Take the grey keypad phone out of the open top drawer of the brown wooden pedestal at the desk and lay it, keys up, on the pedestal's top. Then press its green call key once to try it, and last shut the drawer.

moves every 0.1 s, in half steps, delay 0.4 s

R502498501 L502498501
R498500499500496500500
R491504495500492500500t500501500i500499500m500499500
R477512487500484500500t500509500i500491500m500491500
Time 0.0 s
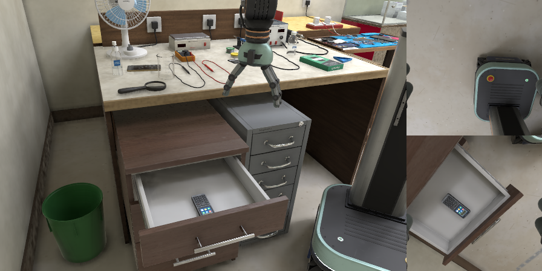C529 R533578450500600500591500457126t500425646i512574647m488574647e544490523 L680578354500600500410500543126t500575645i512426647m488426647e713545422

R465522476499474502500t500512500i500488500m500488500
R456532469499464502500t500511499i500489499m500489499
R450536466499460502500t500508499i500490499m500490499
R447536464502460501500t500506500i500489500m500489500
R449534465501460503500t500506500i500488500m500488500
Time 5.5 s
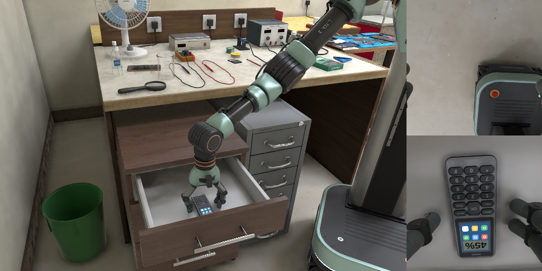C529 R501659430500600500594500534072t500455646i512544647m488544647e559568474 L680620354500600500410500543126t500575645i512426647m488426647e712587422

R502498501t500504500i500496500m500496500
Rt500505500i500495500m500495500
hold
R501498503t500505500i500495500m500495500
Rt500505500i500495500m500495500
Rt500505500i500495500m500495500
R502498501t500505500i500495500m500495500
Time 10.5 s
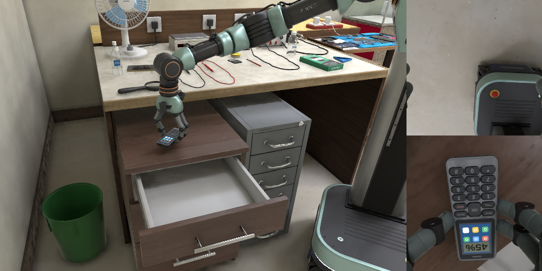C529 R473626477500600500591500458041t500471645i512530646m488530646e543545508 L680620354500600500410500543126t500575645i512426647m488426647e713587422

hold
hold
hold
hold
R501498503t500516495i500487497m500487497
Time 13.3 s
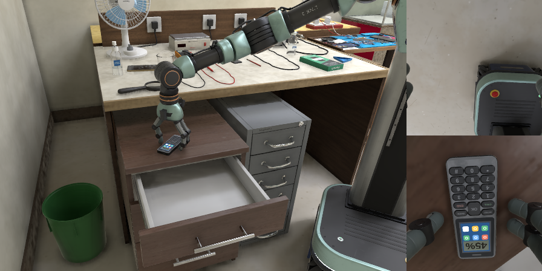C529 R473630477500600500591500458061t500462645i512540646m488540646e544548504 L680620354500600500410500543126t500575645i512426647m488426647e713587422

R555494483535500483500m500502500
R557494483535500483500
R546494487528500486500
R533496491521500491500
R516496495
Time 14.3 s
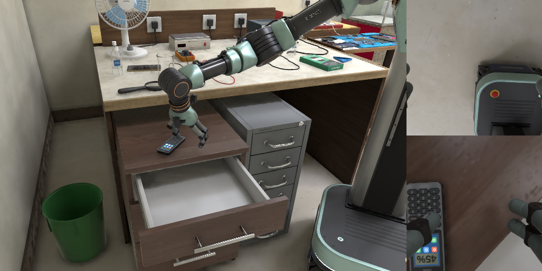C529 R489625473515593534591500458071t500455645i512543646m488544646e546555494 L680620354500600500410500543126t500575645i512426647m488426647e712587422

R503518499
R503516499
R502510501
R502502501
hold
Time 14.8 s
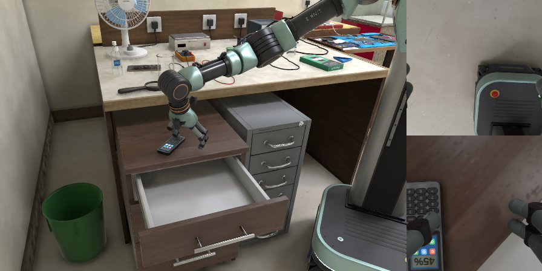C529 R489627473516593534591500458071t500455645i512543646m488544646e546555492 L680620354500600500410500543126t500575645i512426647m488426647e712587422

hold
R502488501
R503472499
R508462490500498500500
R515460476497496501500
R529476452496488500500
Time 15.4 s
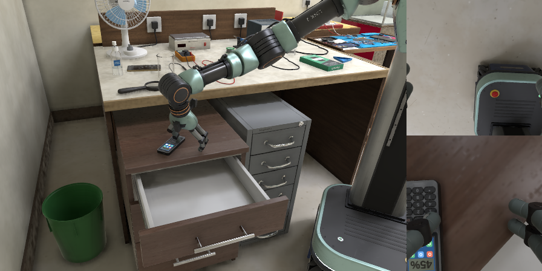C529 R489629473516593534591501458071t500456645i512543646m488544646e547556491 L680620354500600500410500543126t500575645i512426647m488426647e712587422

R539492425493478501500
R548506408491472500500
R552508398491472500500
R555508396491470500500
R555508396490470501500
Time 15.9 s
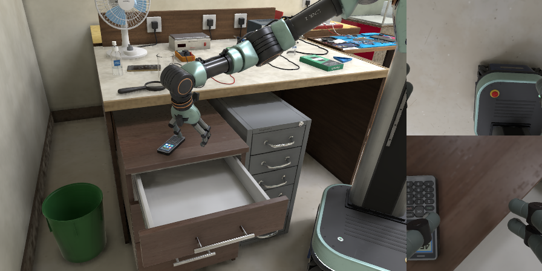C529 R491622467514593533592500461071t500455645i512543646m488544646e547555495 L680620354500600500410500543126t500575645i512426647m488426647e712587422

R552508396490472501500
R553508395490472501500
R553506395490472501500
R554508397490472501500
R554508397491472500500
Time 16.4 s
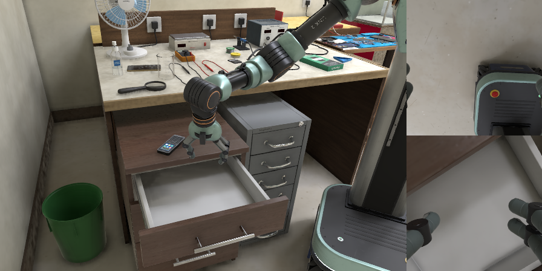C529 R504624442506596529599498486071t500455645i512543646m488544646e554565485 L680620354500600500410500543126t500575645i512426647m488426647e712587422

R554508397491470500500
R552508396490470501500
R550510402490472501500
R539520425493478501500
R526536453493484501500
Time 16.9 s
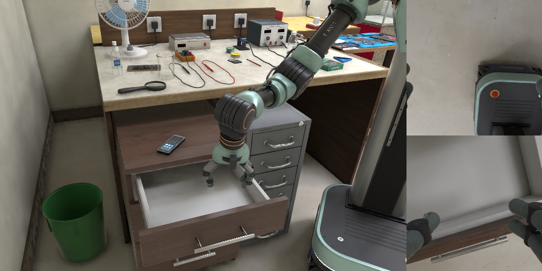C529 R518627415499598521599498511071t500455645i512543646m488544646e565571467 L680620354500600500410500543126t500575645i512426647m488426647e712587422

R513560480
R502572501
R493558526
R487532545
R481514560502500501500
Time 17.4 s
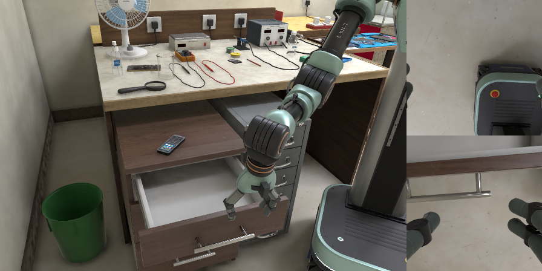C529 R529632393495599514594500533071t500455645i512543646m488544646e575571452 L680620354500600500410500543126t500575645i512426647m488426647e712588423

R478504568504500502500
R474498580508500502500
R467500601516500504500
R464500606518500505500
R465500609517500507500i500501500
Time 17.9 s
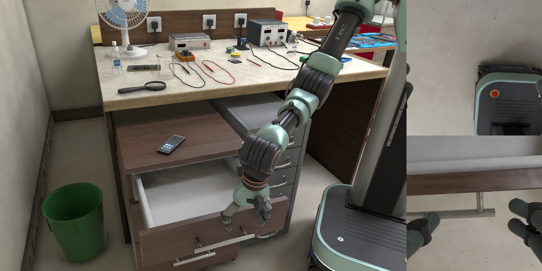C529 R527645400495599514594500534071t500455645i512543646m488544646e575573457 L680620354500600500410500543126t500575645i512426647m488426647e713588422

R467500605515498506500 L502498501
R467500605518498505500
R466500607518500505500i500501501
R465500604518500505500
R470498595516498504500
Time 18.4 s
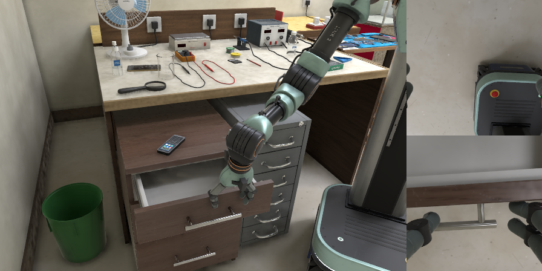C529 R519645423491597523594501533072t500455645i512544646m488544646e571576472 L680620354500600500410500543126t500575645i512426647m488426647e712588422

R473498586514498503500i500502500
R480498565
R487498545504500502500
R491498534502500501500i500501500
R492498527
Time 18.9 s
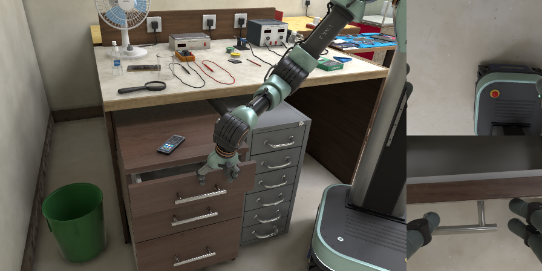C529 R510646448487592536594501533072t500455645i512544647m488544646e566575488 L680620354500600500410500543126t500575645i512426647m488426647e713587422

R496498516
Ri500499500
Ri500499500
hold
R501496503i500499500
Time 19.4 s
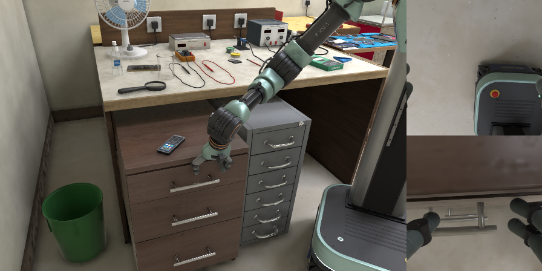C529 R506646460486591540594500533072t500455645i512545647m488544646e563572496 L680620354500600500410500543126t500575645i512426647m488426647e713587422

R504490493
R510482478t500496500i500503500m500505500
R520468447t500487500i500513500m500513500
R528456424t500480500i500520500m500520500
R530448412t500475500i500522500m500525500
R530450416t500484501i500514500m500517500
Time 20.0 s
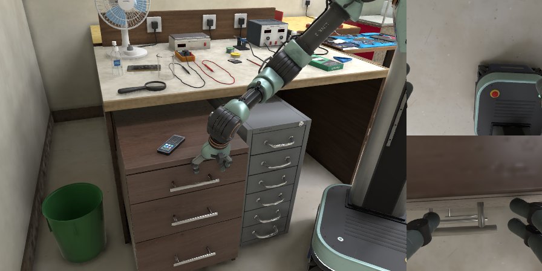C529 R506644458486591540594500533073t500454645i512545647m488545646e563572495 L680620354500600500410500543126t500575645i512426647m488426647e712587422

R524460436i500511499m500510499
R517472457t500495499m500503500
R508486482t500498499
R503494495
hold
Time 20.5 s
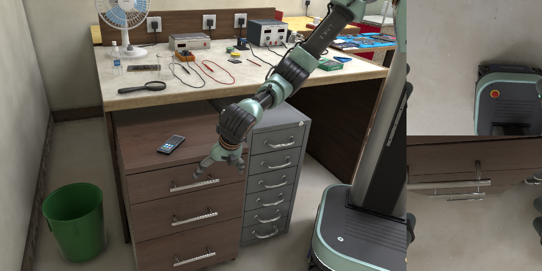C529 R513634440485591540594500534126t500427646i512570647m488572647e566575484 L680620354500600500410500543126t500575645i512426647m488426647e713587422

hold
hold
hold
hold
hold
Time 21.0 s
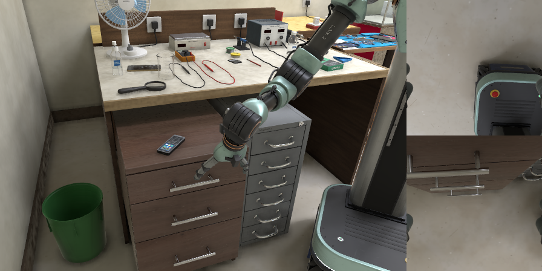C529 R514632436485591540594500534126t500425646i512574646m488574647e567575479 L680620354500600500410500543126t500575645i512426647m488426647e713587422

hold
hold
hold
hold
hold
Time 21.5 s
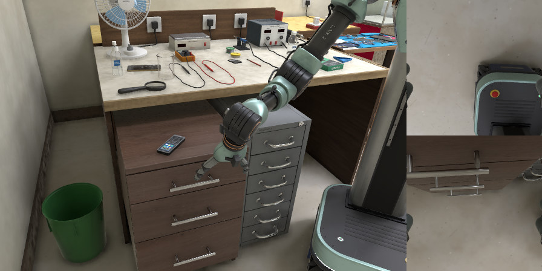C529 R514632436485591540594500534126t500425645i512574646m488574647e567575479 L680620354500600500410500543126t500575645i512426647m488426647e713587422

done
